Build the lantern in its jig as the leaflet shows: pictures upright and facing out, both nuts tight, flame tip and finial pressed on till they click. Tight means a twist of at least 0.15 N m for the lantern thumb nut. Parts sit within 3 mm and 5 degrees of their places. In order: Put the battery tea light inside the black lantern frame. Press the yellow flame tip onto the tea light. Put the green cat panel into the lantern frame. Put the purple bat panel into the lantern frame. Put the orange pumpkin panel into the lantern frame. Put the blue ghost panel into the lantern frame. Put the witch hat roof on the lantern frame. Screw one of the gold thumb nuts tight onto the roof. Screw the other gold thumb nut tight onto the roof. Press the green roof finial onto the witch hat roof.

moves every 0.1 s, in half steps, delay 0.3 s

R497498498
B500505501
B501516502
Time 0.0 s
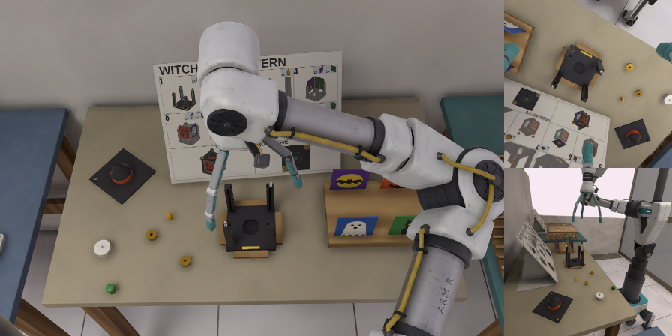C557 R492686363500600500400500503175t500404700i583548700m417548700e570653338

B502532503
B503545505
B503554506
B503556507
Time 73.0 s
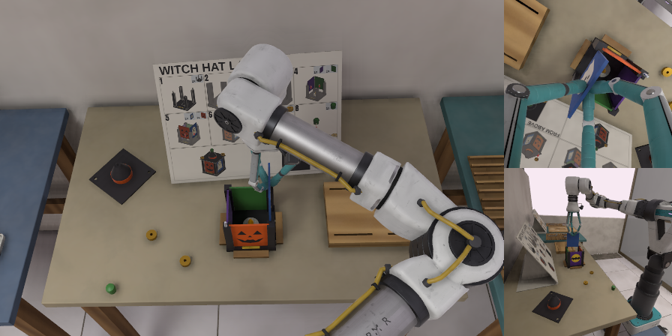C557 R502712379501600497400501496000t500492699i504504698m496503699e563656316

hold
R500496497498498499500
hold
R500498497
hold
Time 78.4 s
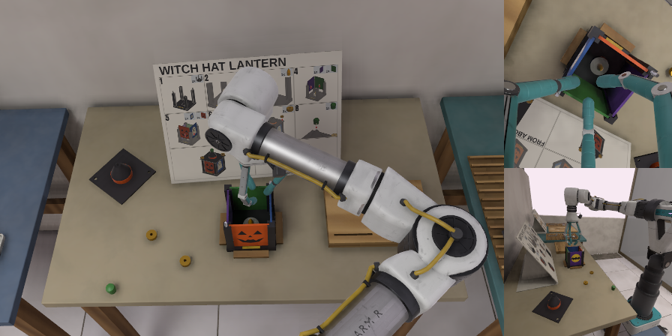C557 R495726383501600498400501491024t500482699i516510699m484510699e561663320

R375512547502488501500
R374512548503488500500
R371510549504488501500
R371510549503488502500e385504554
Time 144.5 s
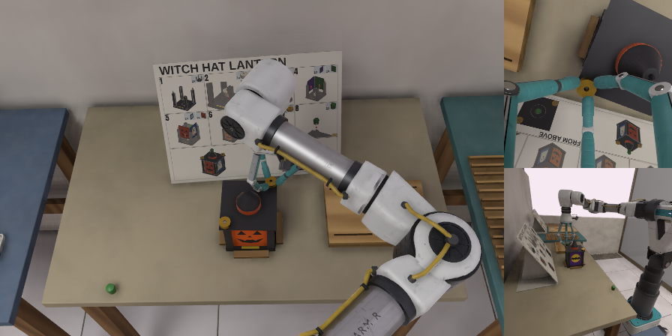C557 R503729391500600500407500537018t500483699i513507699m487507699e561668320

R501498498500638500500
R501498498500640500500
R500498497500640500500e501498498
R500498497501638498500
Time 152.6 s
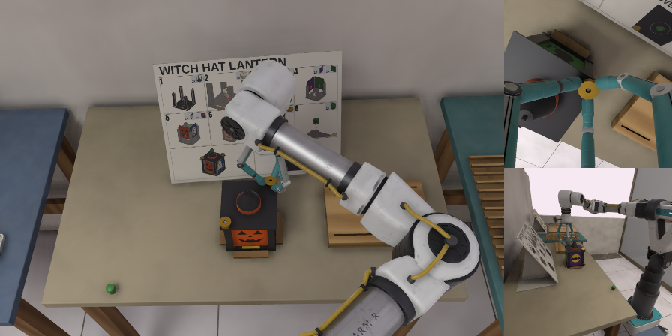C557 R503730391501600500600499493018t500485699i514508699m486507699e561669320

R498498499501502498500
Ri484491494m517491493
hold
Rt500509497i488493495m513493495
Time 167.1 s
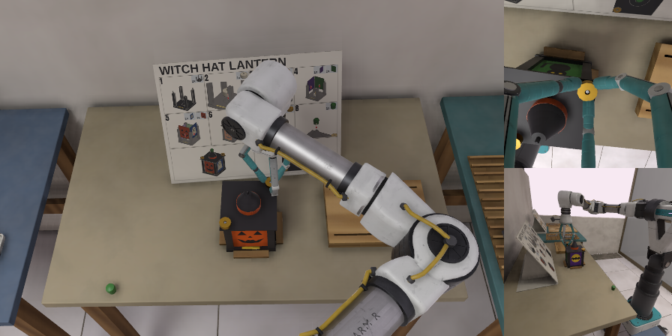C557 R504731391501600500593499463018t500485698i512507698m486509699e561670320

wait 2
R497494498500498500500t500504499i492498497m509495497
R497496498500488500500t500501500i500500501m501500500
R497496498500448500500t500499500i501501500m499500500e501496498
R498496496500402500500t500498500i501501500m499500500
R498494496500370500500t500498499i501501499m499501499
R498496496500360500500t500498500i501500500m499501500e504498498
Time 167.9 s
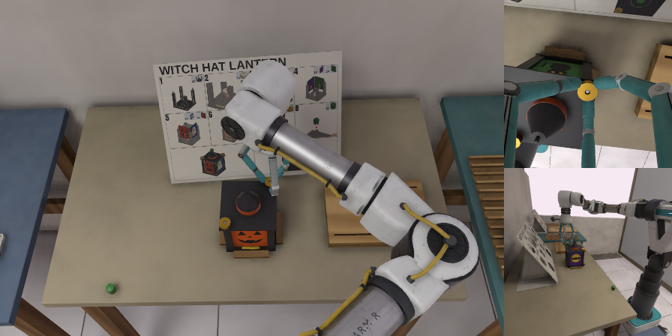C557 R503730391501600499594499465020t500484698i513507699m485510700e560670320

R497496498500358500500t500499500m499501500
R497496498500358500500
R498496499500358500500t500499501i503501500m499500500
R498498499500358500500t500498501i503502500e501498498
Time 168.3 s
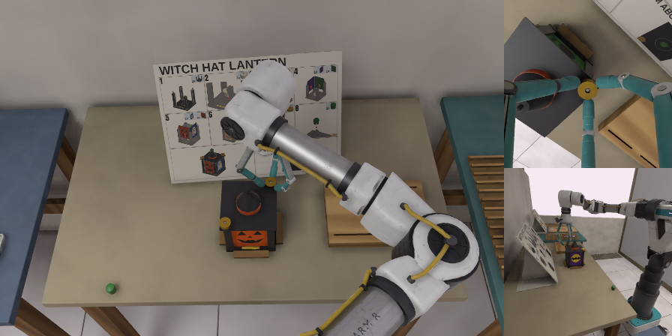C557 R503730391501600500594499534024t500482698i515509699m483511699e561669320

R498498499498358499500t500498501i503502500m499500500
R498498499498358499500
R498496499500358500500t500499500
R500498497500358500500e502500497
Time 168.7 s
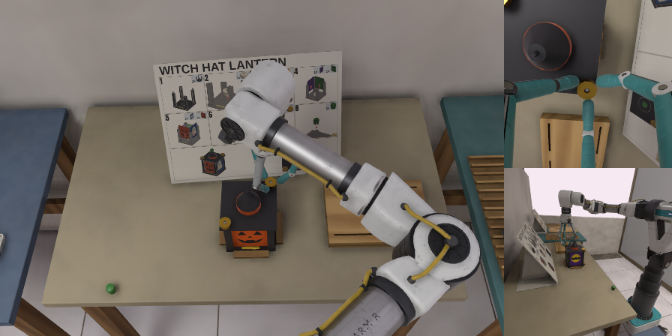C557 R503730391500600500521499598028t500480699i518510699m482511700e561669320

R500498497500358500500t500499500
R500498497498358499500
R498498499498358499500
R497498498500358500500e501498498
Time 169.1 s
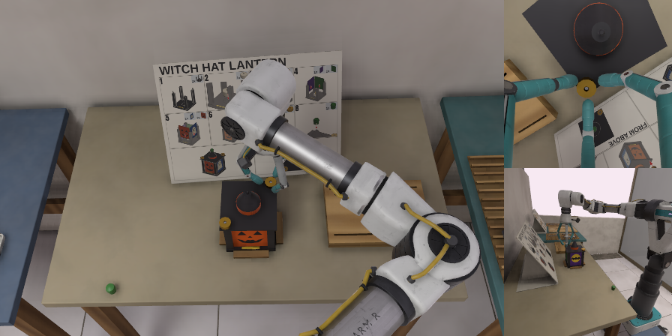C557 R503730391500600500446500584030t500479699i518511699m481511700e561669320

R497498498500358500500
R498496496500358500500
R497496498500358500500
R497496498500358500500e501498498
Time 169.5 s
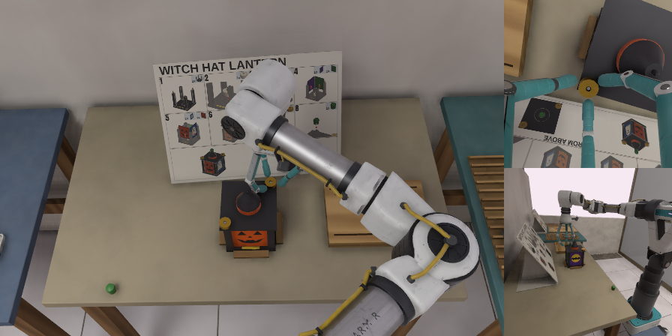C557 R503730391500600500400500500030t500478699i518511699m481511700e561669320

R498496499500358500500
R498498499500358500500
R498498499500358500500
R500498497500358500500e502500497
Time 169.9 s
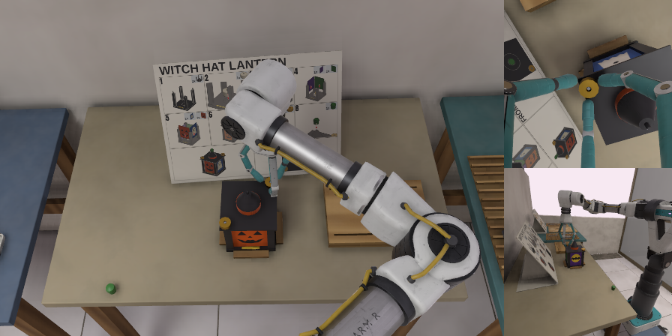C557 R503730391500600500438500422030t500478699i518511699m481511700e561669320

R498498496500358500500
R498496496500366500500
R497498498500408500500
R498498499500454500500
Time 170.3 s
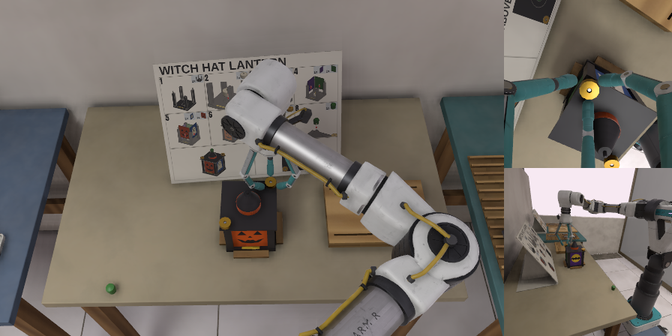C557 R504730391500600499522499402030t500478699i518511699m481511700e561669320

hold
hold
hold
hold
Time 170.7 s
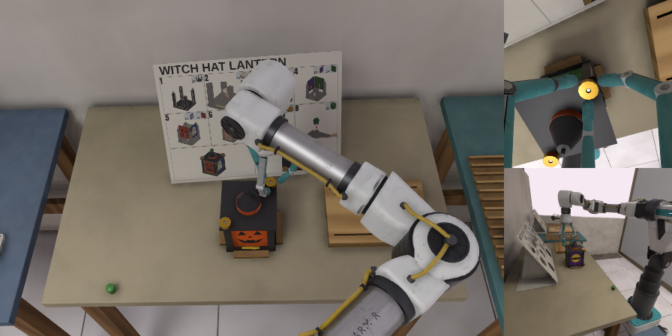C557 R503730391500600499567499426030t500478699i518511699m481511700e561669320

hold
hold
hold
R500498497
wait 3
R498498499500502500500t500502500i498499500m503498500
R497500500500504500500t500504500i496498500m504497500
R497498498500508500500m504497500
R497498498501516498500t500504501i496498501m501500500
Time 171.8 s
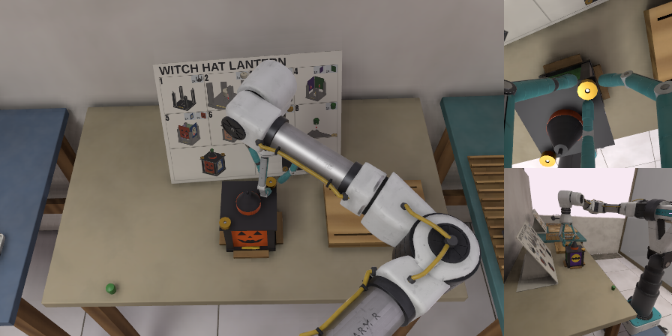C557 R504730391500600499567499426030t500479699i518510699m482511700e561669320

R497496498501556498500t500504500i496498500e501496498
R497496498501598498500t500501500i499500500m502499499
R498496499502626501500t500507497i491495496m511493496
R497498498502636501500t500514495i481490492m520488492e501500498
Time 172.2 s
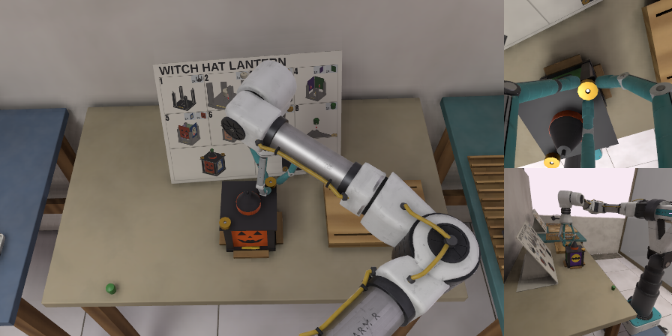C557 R504731391501600499557499418022t500483700i514508700m484510700e561669320

R498498499500638500500t500521492i471485487m528483487
R498496499500638500500t500521492i470486487m529482487
R497496498500638500500t500520492
R497496498501640498500i470488487m527480487e504500498
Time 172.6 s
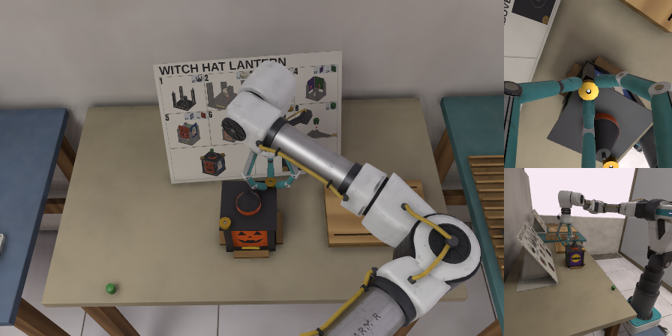C557 R504731391500600500489500401018t500486698i515506699m486509699e561669320

R497498498501640498500i470489487
R498498499500640500500
R497498498500638500500
R497498498500638500500i469490487e501500498
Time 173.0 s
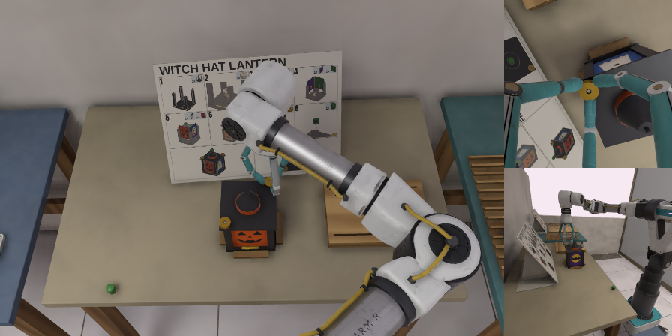C557 R504731391500600500417500444017t500486698i514505699m487510699e561669320

R496498499500638500500
R497498500500634500500t500519493m527479486
R497498500500612500500
R500498500500584500500
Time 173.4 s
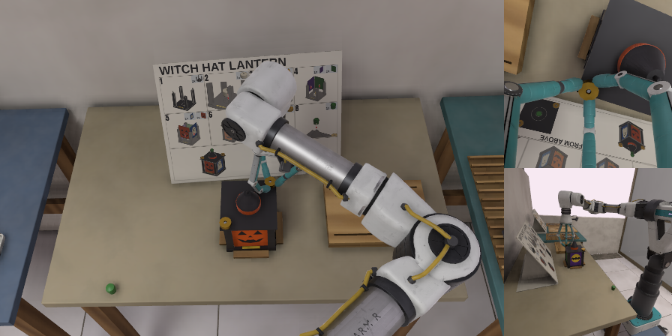C557 R503731391500600500408500538017t500486698i514505699m487509699e561669320

R498498499501566498500e502498497
R498498499501558498500i469491487
R498498499500558500500
R500498500500558500500
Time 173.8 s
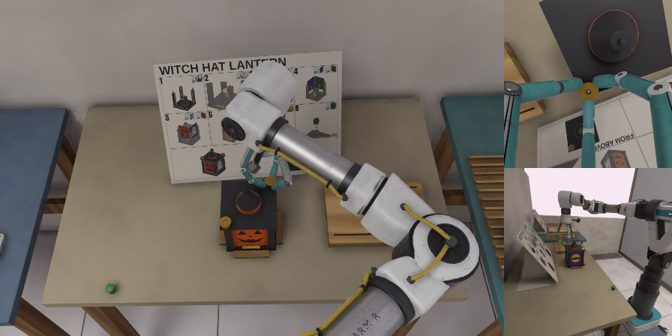C557 R503731391500600500445500584017t500486698i514505699m486509699e561670320

R500498500500558500500
R500496500500556500500
R501496498500556500500
R501498498501558498500
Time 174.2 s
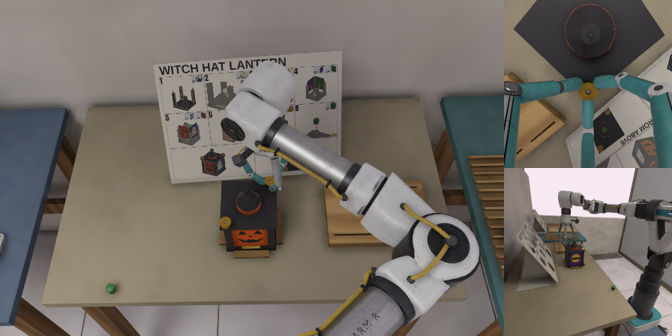C557 R503731391500600500479500598017t500486698i513506699m486508699e561670320

R501498498501558498500e501496498
R498498499500558500500i470490487m529482486
R500498500500558500500
R501498498500558500500
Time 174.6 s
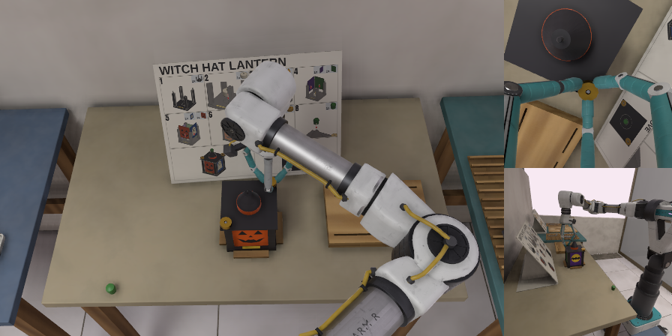C557 R503731391500600500515500599017t500486698i513506699m486508699e561670320

R501498498500556500500
R500498497500556500500
R500498497501556498500t500515495i474493490m525484489
R498498499501558498500t500513495i477494491m522485490
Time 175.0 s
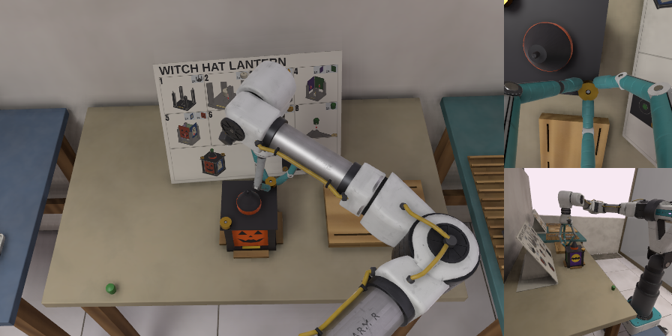C557 R503731391500600500549500587017t500486698i513506699m486509699e561670320

R498498499500558500500t500512496i478496492m520486491
R498498499500558500500m521485490e501496498
R500498497500556500500t500512496
R500498497500556500500t500514495i475494491m524484489
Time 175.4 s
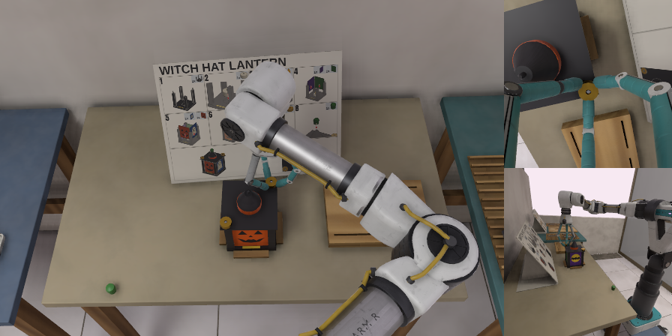C557 R503731391501600500574499568017t500486698i513506699m486509699e561670320

R500498497500558500500t500516494i472492489m527482487
R498498499500556500500t500519493i469491487m529480485
R498498499500544500500i468493487
R498496499500532500500m527478485
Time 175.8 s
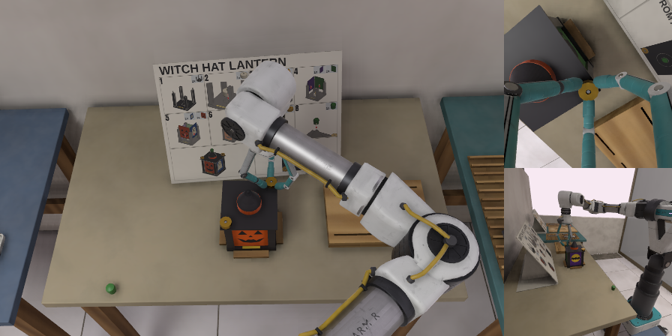C557 R503731391500600500594500533017t500486698i514505699m487510699e561670320

R500496497501524498500m527477486
R500496497501520498500
R498496496500518500500i467495487m526476486
R500496497500520500500
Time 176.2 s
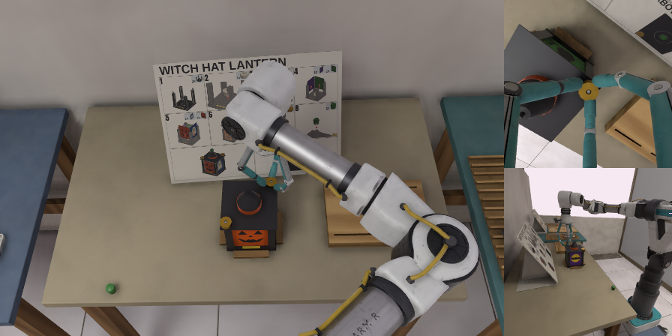C557 R503731391500600499599500512017t500486698i514505699m488511699e561670320

R498498499500520500500i466496487
R498498499500520500500
R497498498500520500500
R498498499500496500500t500518494i466497487m525475486
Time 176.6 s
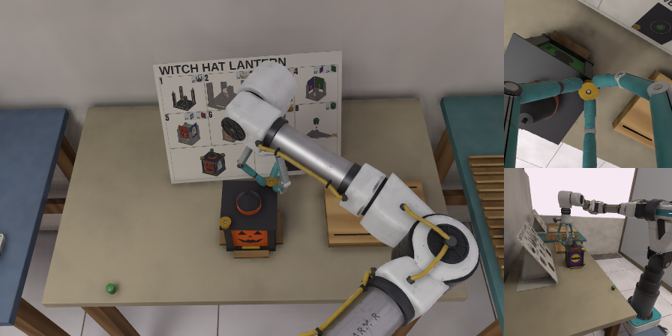C557 R503731391500600500600500499017t500486698i514504699m487510699e561670320

hold
Ri466498487m525474486
hold
hold
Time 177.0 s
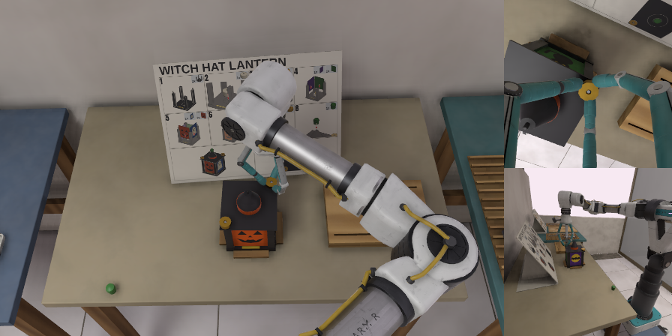C557 R503731391500600499600500497017t500486698i514505699m487510699e561670320

Rt500513496i476497492m519483491
Rt500504499i493500498m506495498
R498496499t500499500i501500500m499500500
Rt500499500i501501500m499500500
Rt500498500i501501500m498500500
Rt500498500i501502500m498500500
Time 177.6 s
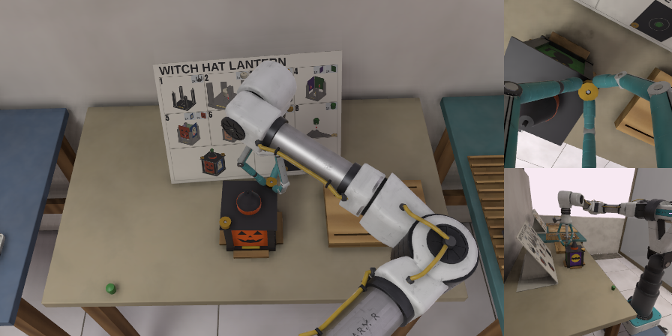C557 R503731391500600499600500498019t500485698i515505699m486511699e561670320

Rt500496500i503503500m497501500
Rt500497500
Ri503503500
Rt500498500m499500500
Rt500498501i501502500
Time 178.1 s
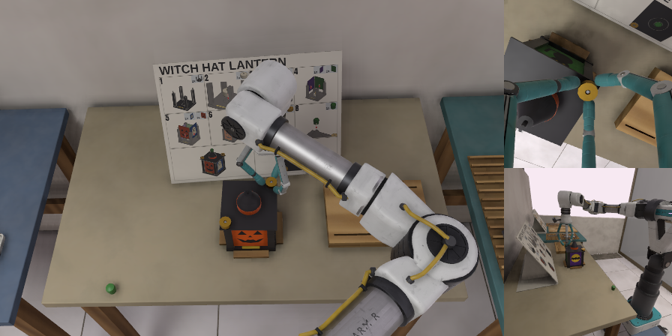C557 R504731391500600499600500497028t500480698i518508699m482512699e561670320

R497496498t500498501m499499500
R497490498i500501500
R496470495t500499500
R494444491i500501500
R482416487500496500500
R466404479500490500500
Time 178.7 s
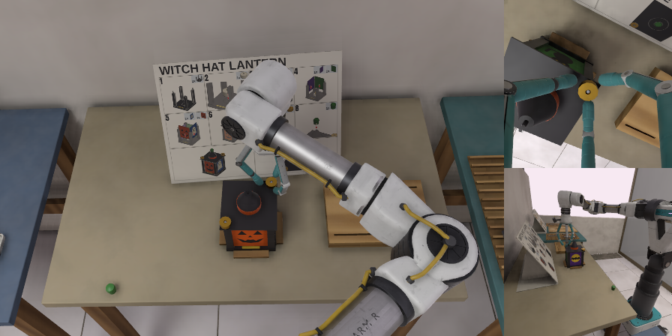C557 R503730391500600499600500497032t500478699i520511699m481511699e560670321

R436420465500478500500e485454516
R413448450500470500500e481452518
R399480442500466500500e475468524
R394502441498464499500e471490529
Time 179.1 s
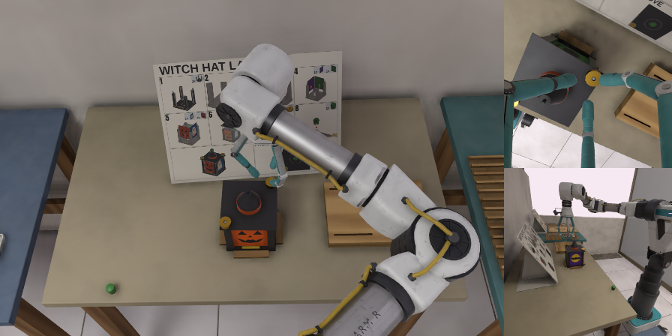C557 R500716389500600500600500501032t500477699i520511699m481511699e559664323

R391520442500464500500
R389528438500464500500
R391532436499466502500
R392532437499466502500
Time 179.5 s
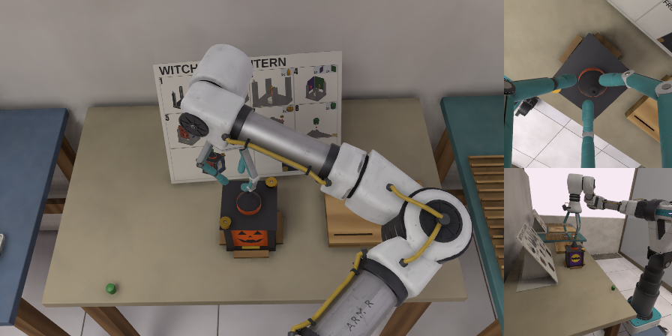C557 R484712380501600500598499520032t500477699i520511699m481511699e555659326

R391538439499466502500
R390542440500464500500
R389542438500464500500
R389542438499464502500e426520542
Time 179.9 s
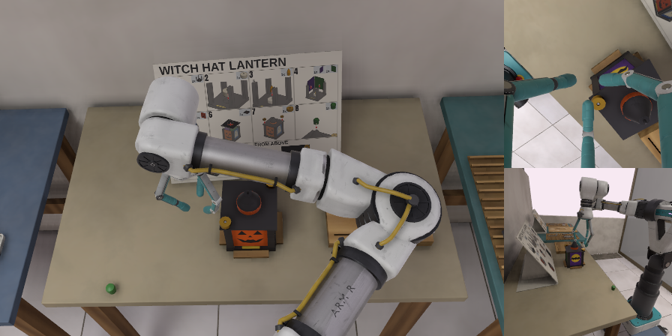C557 R462719368501600500590499544032t500477699i520511699m481511699e544662336

R393542440499464502500
R395542444499466502500
R396538442502466501500
R394536441502466501500
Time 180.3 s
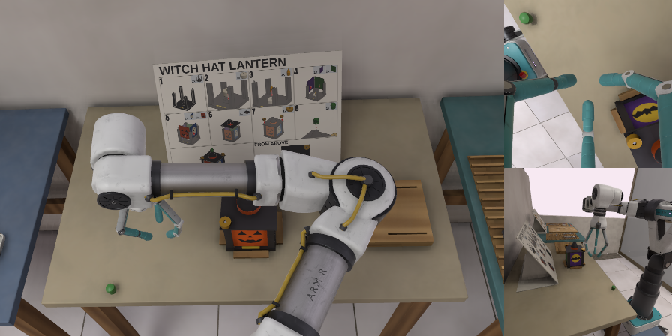C557 R442727358501600500578499563032t500477699i520511699m481511699e529666345

R400542443502466501500
R410552453499470502500
R438560469499480502500
R465556484
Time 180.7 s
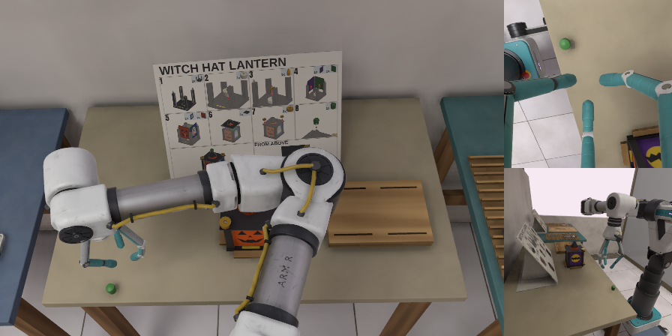C557 R423735348501600501562499578032t500477699i520511699m481511699e511671351

R486536495502496501500
hold
hold
hold
